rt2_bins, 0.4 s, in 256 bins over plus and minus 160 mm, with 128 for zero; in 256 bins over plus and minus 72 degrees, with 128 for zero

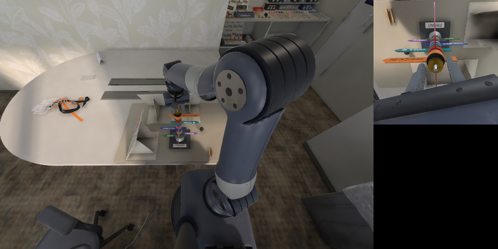R 424 201 324, 1 1 -100, -28 96 1, 42. Base. Head 0 56. Camera 12 154 818, 56 0 -83, 0 -100 0

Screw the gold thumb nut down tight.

0 128 128 128 127 128 176 157 128 128 128 128 128
